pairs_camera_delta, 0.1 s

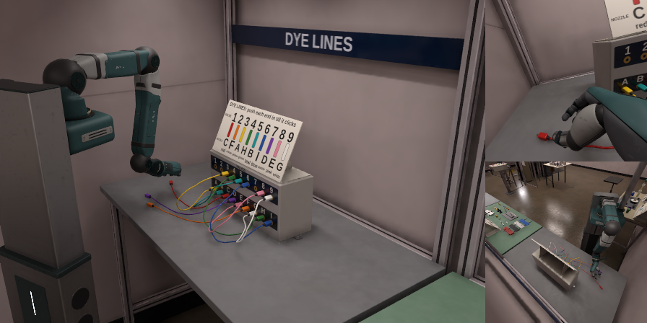R -295 49 1830, -20 32 93, 97 -5 22, 13, tips 15 27 124, 15 66 125, 6 43 75. Base. Camera 737, -1 -94 -34

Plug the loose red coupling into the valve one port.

position x=-12 y=+28 z=+33 rotation rx=-0.1 ry=-2.6 rz=-2.9 grip=+1 thumb thumb_x=+0 thumb_y=+0 thumb_z=+0 index index_x=-1 index_y=+1 index_z=+1 middle middle_x=+0 middle_y=+0 middle_z=+0
